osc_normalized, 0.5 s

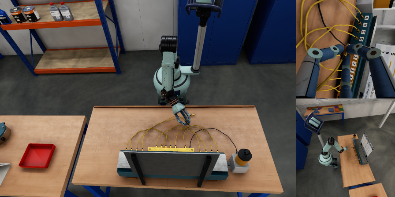R 466 98 110, 70 53 -47, 65 -21 73, 9, tips 0 -13 146, 9 5 144, -11 7 146. Base. Camera 1204 -18 1310, -62 -11 -78, -6 99 -10

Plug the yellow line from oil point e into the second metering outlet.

[0.208, -0.120, 0.024, -0.129, -0.208, -0.446, 1.00, 0.000, 0.000, 0.000, 0.000, 0.000, 0.000, 0.000, 0.000, 0.000, 0.000, 0.000, 0.000]
